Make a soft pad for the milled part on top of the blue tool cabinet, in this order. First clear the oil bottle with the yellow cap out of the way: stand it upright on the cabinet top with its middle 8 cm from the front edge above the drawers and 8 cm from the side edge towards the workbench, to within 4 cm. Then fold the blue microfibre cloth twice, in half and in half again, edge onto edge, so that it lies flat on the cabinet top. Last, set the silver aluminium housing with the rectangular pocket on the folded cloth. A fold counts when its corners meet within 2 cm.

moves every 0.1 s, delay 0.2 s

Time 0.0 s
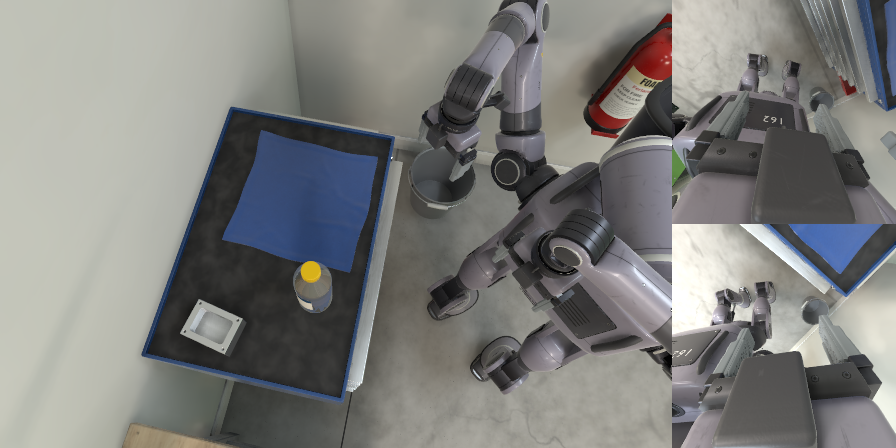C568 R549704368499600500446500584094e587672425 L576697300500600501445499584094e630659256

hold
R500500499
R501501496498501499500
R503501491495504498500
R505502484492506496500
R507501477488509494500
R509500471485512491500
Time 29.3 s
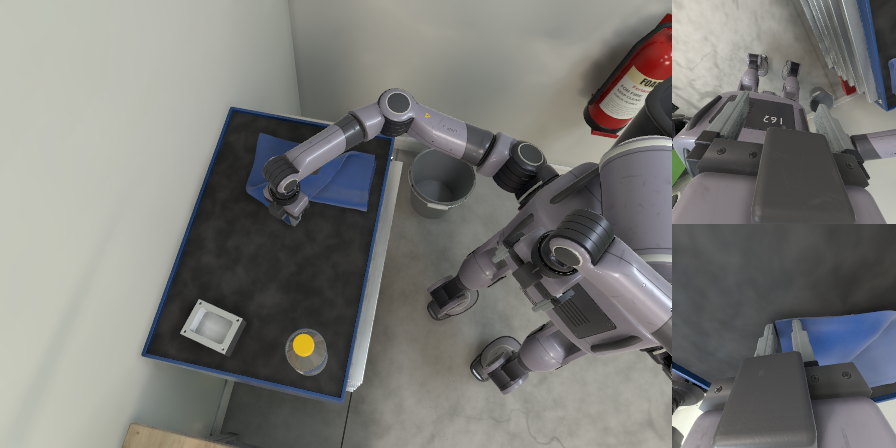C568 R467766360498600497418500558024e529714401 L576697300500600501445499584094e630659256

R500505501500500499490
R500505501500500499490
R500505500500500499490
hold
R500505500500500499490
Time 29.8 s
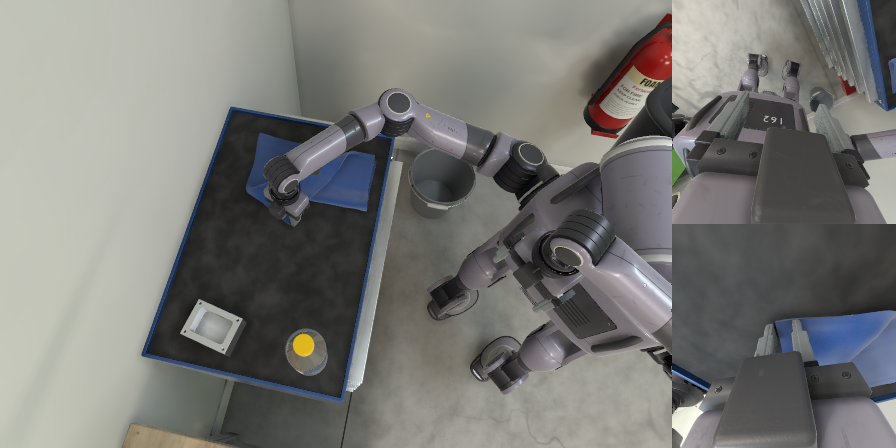C568 R467766360497600497418499558023e529714401 L576697300500600501445499584094e630659256

R500505500500500499493
R500505500500500499493
R500505500500500499493
hold
R501505500500500500495
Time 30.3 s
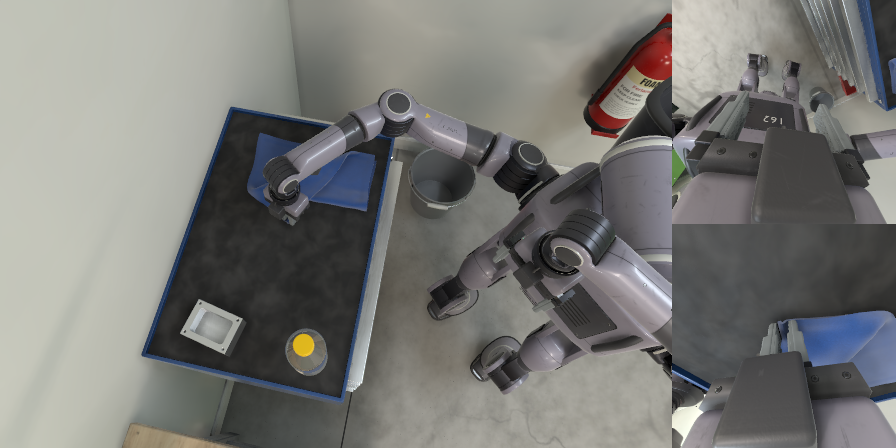C568 R467766360498600498418499558006e529714401 L576697300500600501445499584094e630659256

hold
hold
R500505501
hold
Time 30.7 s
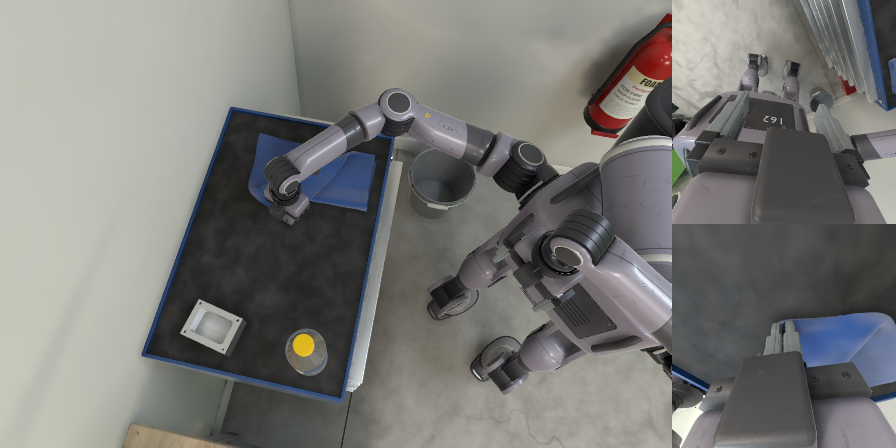C568 R467766360497600498418499558006e529714401 L576697300500600501445499584094e630659256

hold
hold
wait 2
R498490505498503498500e501494500
R496475511497506498500e502489501
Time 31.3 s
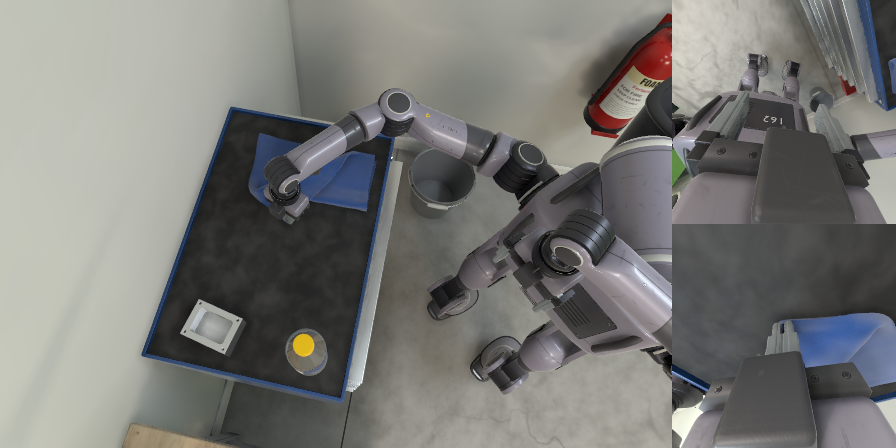C568 R467766360497600498418499557004e529714401 L576697300500600501445499584094e630659256

R493463517494512498500
R492460523493517498500
R489463530491521498500
R487468535490524498500
